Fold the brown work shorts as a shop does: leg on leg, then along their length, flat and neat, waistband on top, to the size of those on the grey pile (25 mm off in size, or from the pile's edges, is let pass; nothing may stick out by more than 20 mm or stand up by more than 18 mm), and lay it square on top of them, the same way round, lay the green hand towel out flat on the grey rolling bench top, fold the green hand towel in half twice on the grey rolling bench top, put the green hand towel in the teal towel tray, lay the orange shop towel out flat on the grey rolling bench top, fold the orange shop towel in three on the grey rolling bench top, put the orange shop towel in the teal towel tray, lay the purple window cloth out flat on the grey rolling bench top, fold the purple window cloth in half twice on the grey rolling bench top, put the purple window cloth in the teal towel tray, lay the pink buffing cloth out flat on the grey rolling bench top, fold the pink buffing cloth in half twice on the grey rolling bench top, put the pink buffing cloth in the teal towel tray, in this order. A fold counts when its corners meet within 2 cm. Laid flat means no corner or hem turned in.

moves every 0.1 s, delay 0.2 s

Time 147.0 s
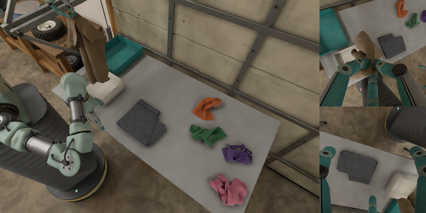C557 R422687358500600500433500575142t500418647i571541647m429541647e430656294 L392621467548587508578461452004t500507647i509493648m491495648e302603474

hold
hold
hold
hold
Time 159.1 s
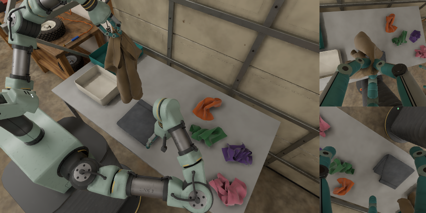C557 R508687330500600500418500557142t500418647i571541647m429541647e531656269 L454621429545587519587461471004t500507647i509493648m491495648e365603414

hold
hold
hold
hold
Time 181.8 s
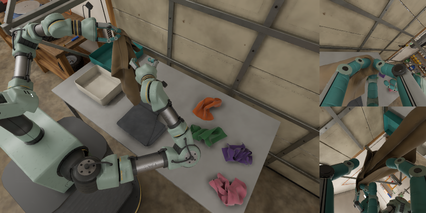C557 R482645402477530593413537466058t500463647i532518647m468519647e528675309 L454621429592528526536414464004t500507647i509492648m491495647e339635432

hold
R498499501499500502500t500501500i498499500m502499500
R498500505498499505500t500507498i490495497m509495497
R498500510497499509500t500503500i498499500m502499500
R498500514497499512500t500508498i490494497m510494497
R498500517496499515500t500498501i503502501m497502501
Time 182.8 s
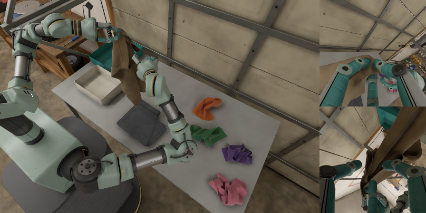C557 R481645409469530590409517463048t500467646i527516646m473516646e525678316 L454621429592528526536414464004t500507647i509492648m491495647e339635432

R498502519495498517500i501500500
R498502520495498517500
R498502519496498517500
R499501518496499516500
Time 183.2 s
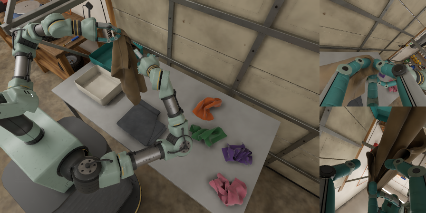C557 R480647418459528587409492459053t500465647i530517646m470517646e521683324 L454621429592528526536414464004t500507647i509492648m491495647e339635432

R499502516497499514500
R499501512497499512500
R499501509498499509500
hold
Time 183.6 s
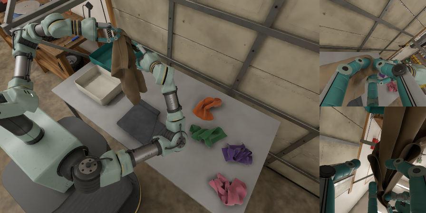C557 R479648425452524584413472459053t500465647i530517646m470517646e517686330 L454621429592528526536414464004t500507647i509492648m491495647e339635432

hold
hold
hold
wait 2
R500498498
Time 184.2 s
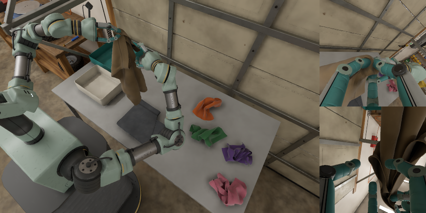C557 R480648426450522584415466459053t500465647i530517646m470517646e516687331 L454621429592528526536414464004t500507647i509492648m491495647e339635432

hold
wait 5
R498499501
R496499505
R493499510
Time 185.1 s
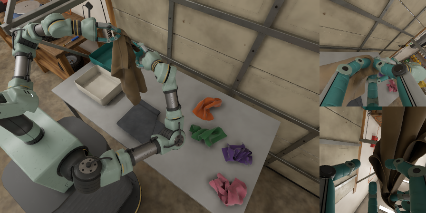C557 R480648427450522584415466459053t500465647i530517646m470517646e516687331 L454621429592528526536414464004t500507647i509492648m491495647e339635432

R491499514
R489500517
R487501518
R488503517
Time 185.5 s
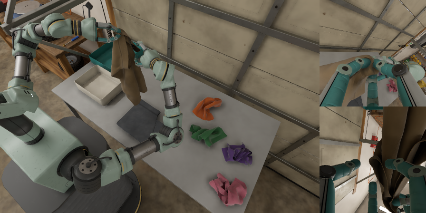C557 R477648432450522584416466458053t500465647i530517646m470517646e513686335 L454621429592528526536414464004t500507647i509492648m491495647e339635432

R488504515
R491503511
R493502508
hold
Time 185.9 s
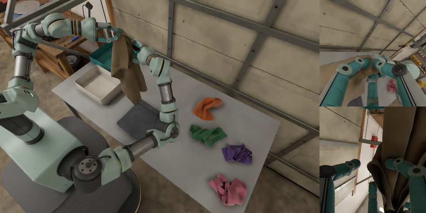C557 R473650437450522584416466458053t500465647i530517646m470517646e511686338 L454621429592528526536414464004t500507647i509492648m491495647e339635432

hold
hold
hold
hold
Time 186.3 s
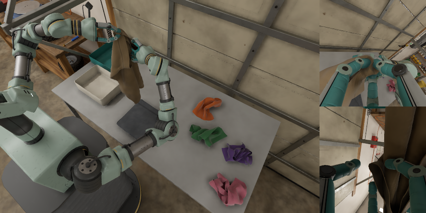C557 R472650439450522584415466459053t500465647i530517646m470517646e509686340 L454621429592528526536414464004t500507647i509492648m491495647e339635432

hold
hold
hold
hold
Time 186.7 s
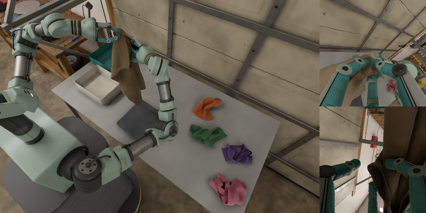C557 R472650439450522584415466459053t500465647i530517646m470517646e509686340 L454621429592528526536414464004t500507647i509492648m491495647e339635432

hold
hold
hold
hold
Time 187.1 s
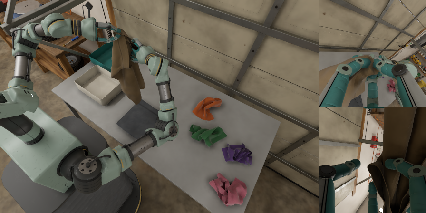C557 R472650439450522584415466459053t500465647i530517646m470517646e509686340 L454621429592528526536414464004t500507647i509492648m491495647e339635432

hold
hold
hold
hold
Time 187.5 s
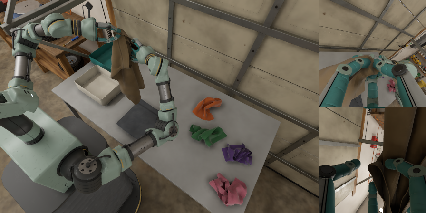C557 R472650439450522584415466459053t500465647i530517646m470517646e509686340 L454621429592528526536414464004t500507647i509492648m491495647e339635432

hold
hold
hold
hold
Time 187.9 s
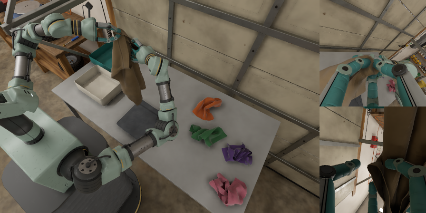C557 R472650439450522584415466459053t500465647i530517646m470517646e509686340 L454621429592528526536414464004t500507647i509492648m491495647e339635432

hold
hold
hold
hold
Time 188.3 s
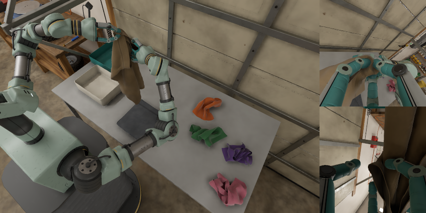C557 R472650439450522584415466459053t500465647i530517646m470517646e509686340 L454621429592528526536414464004t500507647i509492648m491495647e339635432

hold
hold
hold
hold
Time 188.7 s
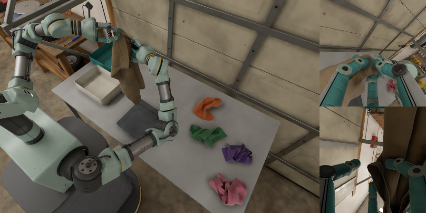C557 R472650439450522584415466459053t500465647i530517646m470517646e509686340 L454621429592528526536414464004t500507647i509492648m491495647e339635432

hold
hold
hold
hold
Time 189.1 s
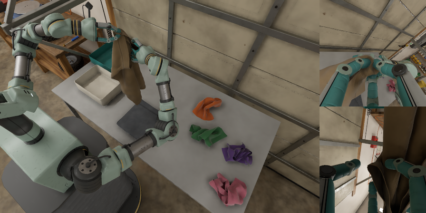C557 R472650439450522584415466459053t500465647i530517646m470517646e509686340 L454621429592528526536414464004t500507647i509492648m491495647e339635432

hold
hold
hold
hold
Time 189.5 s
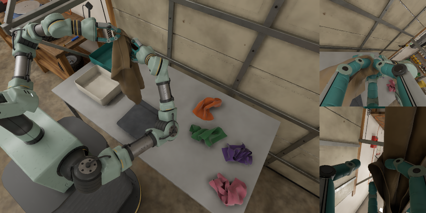C557 R472650439450522584415466459053t500465647i530517646m470517646e509686340 L454621429592528526536414464004t500507647i509492648m491495647e339635432

hold
hold
hold
hold
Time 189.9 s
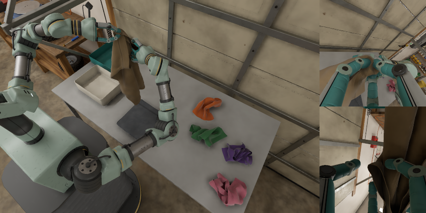C557 R472650439450522584415466459053t500465647i530517646m470517646e509686340 L454621429592528526536414464004t500507647i509492648m491495647e339635432

hold
hold
hold
hold
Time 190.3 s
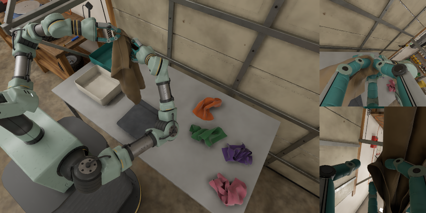C557 R472650439450522584415466459053t500465647i530517646m470517646e509686340 L454621429592528526536414464004t500507647i509492648m491495647e339635432

hold
R500498496
R501497494
R503497491
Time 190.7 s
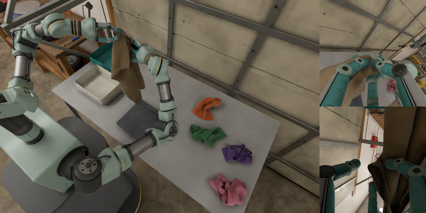C557 R472650439450522584415466459053t500465647i530517646m470517646e509686340 L454621429592528526536414464004t500507647i509492648m491495647e339635432

R505496489
R508497488
R510497487501500500500
R511499488
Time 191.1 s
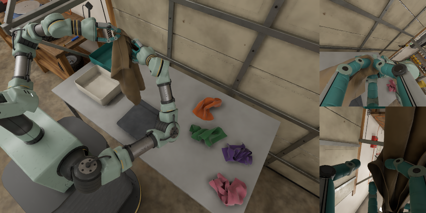C557 R474649436450522584415466459053t500465647i530517646m470517646e511686338 L454621429592528526536414464004t500507647i509492648m491495647e339635432

R512500490
R513502495
R513503499
R509504503
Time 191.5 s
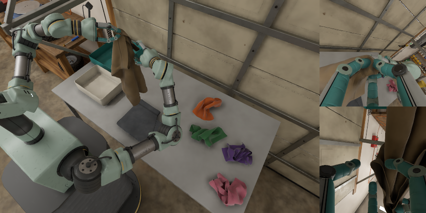C557 R478650433450521584415467458053t500465647i530517646m470517646e513687335 L454621429592528526536414464004t500507647i509492648m491495647e339635432

R505504506
R499504509
R494503511
R491502511
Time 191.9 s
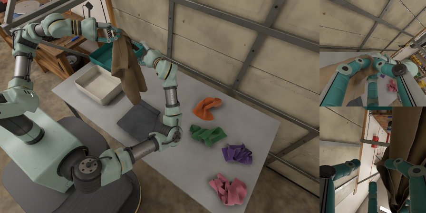C557 R481652435450521584415467458053t500465647i530517646m470517646e513687335 L454621429592528526536414464004t500507647i509492648m491495647e339635432

R491502511
R493502510
R494502510
R495501508
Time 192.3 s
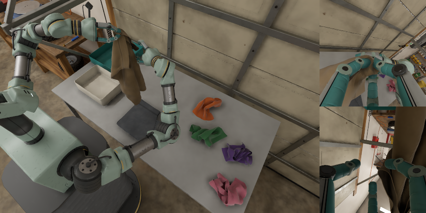C557 R478653440450522584415467458053t500465647i530517646m470517646e510688338 L454621429592528526536414464004t500507647i509492648m491495647e339635432

R496500505
R497499502
hold
hold
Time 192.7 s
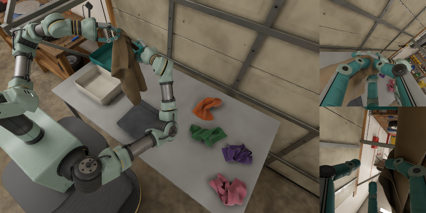C557 R477654443450522584415467458053t500465647i530517646m470517646e509687340 L454621429592528526536414464004t500507647i509492648m491495647e339635432

R500499498
hold
hold
hold
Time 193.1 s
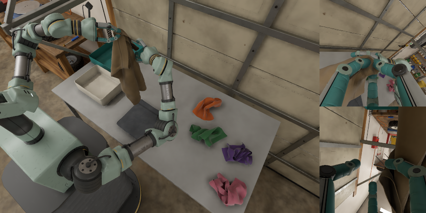C557 R476654443450521584415467458053t500465647i530517646m470517646e509687341 L454621429592528526536414464004t500507647i509492648m491495647e339635432

hold
hold
hold
hold
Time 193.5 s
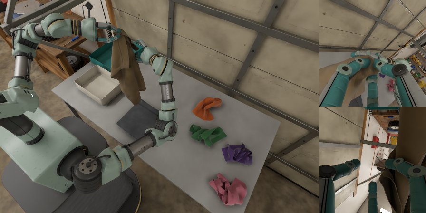C557 R477654443450521584415467458053t500465647i530517646m470517646e509687341 L454621429592528526536414464004t500507647i509492648m491495647e339635432

hold
hold
hold
hold
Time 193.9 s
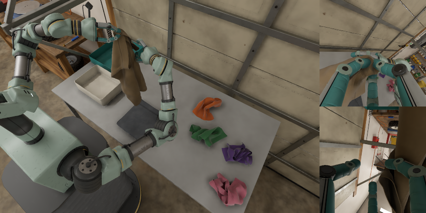C557 R477654443450521584415467458053t500465647i530517646m470517646e509687341 L454621429592528526536414464004t500507647i509492648m491495647e339635432

hold
hold
hold
hold
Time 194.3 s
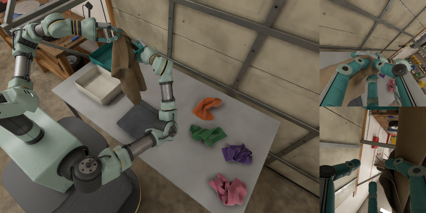C557 R477654443450521584415467458053t500465647i530517646m470517646e509687341 L454621429592528526536414464004t500507647i509492648m491495647e339635432

hold
hold
hold
R499498498500499500500t500503500i497499500m502499500
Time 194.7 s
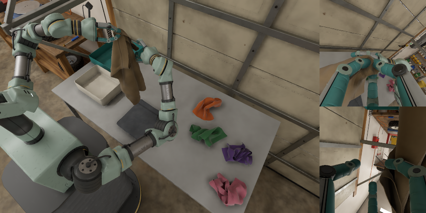C557 R477654443450521584415467458053t500465647i530517646m470517646e509687341 L454621429592528526536414464004t500507647i509492648m491495647e339635432

R499498498500496500500t500505500i496498500m504498500
R498498498500493500500t500505500
R498498497500490500500t500504500i496498500m504498500
R498498497500489500500t500504499i496497499m504497499
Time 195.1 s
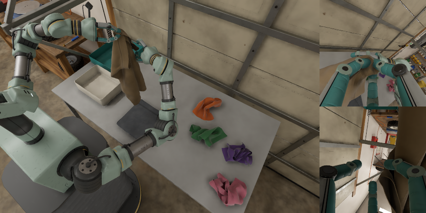C557 R476654443447522582417467455046t500470647i527516646m473516646e508686341 L454621429592528526536414464004t500507647i509492648m491495647e339635432

R498497497500487500500t500513496i484490494m516491494
R497496497500487500500t500503499i496498499m504498499
R496496497500486500500t500497501i503502501m497501501
R495497497500487500500i508505503m492504503
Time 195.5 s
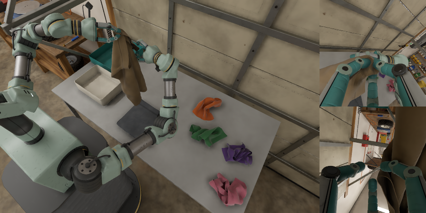C557 R475654443436522574424466444027t500478644i518510644m482511644e508684342 L454621429592528526536414464004t500507647i509492648m491495647e339635432

R495497497500488500500
R496497496500491500500m498501501
R496497496500493500500
hold
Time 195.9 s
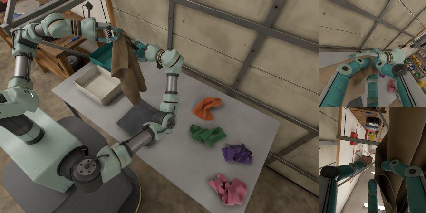C557 R474653442425522563434466433039t500472646i524514646m476514646e507679346 L454621429592528526536414464004t500507647i509492648m491495647e339635432

hold
hold
hold
hold
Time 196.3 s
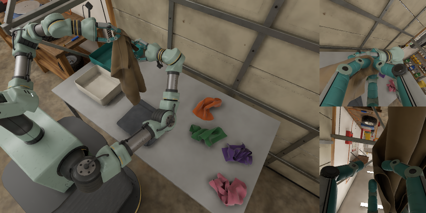C557 R473653442422522559437466430040t500472646i524514646m476514646e506676347 L454621429592528526536414464004t500507647i509492648m491495647e339635432

hold
hold
hold
hold
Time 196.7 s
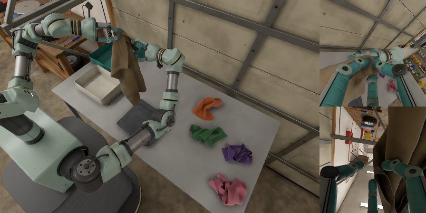C557 R473653442423522559437466430040t500472646i524514646m476514646e506676347 L454621429592528526536414464004t500507647i509492648m491495647e339635432

hold
hold
hold
hold
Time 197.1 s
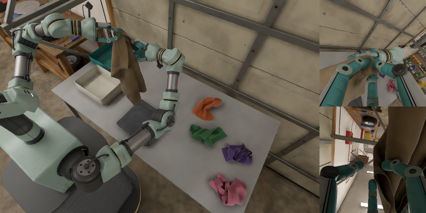C557 R473653442423522559437466430040t500472646i524514646m476514646e506676347 L454621429592528526536414464004t500507647i509492648m491495647e339635432

hold
hold
hold
hold
hold
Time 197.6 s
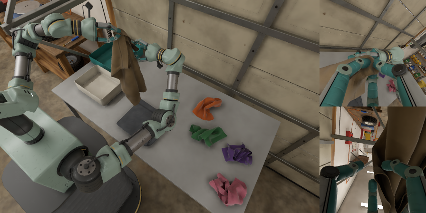C557 R473653442423522559437466430040t500472646i524514646m476514646e506676347 L454621429592528526536414464004t500507647i509492648m491495647e339635432

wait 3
Rt500504500i496498500m504498500
hold
Rt500504500m504498500
Rt500504500i496498500m504498500
Rt500504500i496498500m504498500
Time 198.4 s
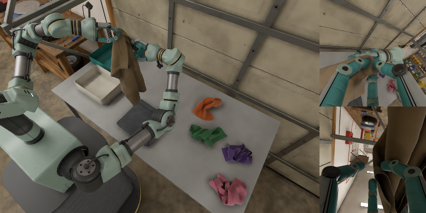C557 R473653442423522559437466430033t500476646i521512646m478512646e506676347 L454621429592528526536414464004t500507647i509492648m491495647e339635432

Rt500504500m504498500
Rt500504500i496498500m504498500
Rt500504500i496498500m504498500
Rt500504500i496498500m504497500
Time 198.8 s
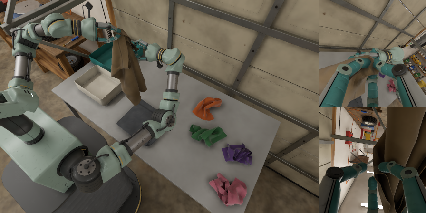C557 R473653442423522559437466430024t500480646i518510646m483510647e506676347 L454621429592528526536414464004t500507647i509492648m491495647e339635432

Rt500504500i496497500m504497500
Rt500504500i496497500m504497500
Rt500504500i496497500m505498500
Rt500504500i496498500m505498500
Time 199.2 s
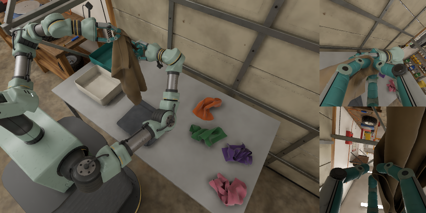C557 R473653442423522559437466430016t500485646i514508646m486508647e506676347 L454621429592528526536414464004t500507647i509492648m491495647e339635432

Rt500504500i496498500m505497500
Rt500504500i495497500m505497499
Rt500505500i495497500m506497499
Rt500505500i494497499m507496499
